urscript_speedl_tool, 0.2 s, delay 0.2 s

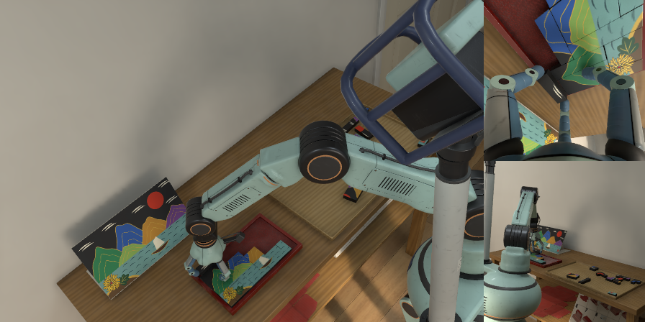R -241 1175 706, -7 100 4, -25 2 -97, 70, tips 0 -44 147, 34 20 145, -39 23 147. Base. Camera 1221, -10 73 68, 99 13 0

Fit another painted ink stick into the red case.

speedl(in_tool([0.000, 0.000, 0.000, 0.00, 0.00, 0.00]), a=5)
rq_move(103)
set_thumb([0.000, -0.027, 0.000])
set_index([0.033, 0.018, 0.005])
set_middle([-0.020, 0.010, 0.000])
set_base([0.000, 0.000, 0.00])
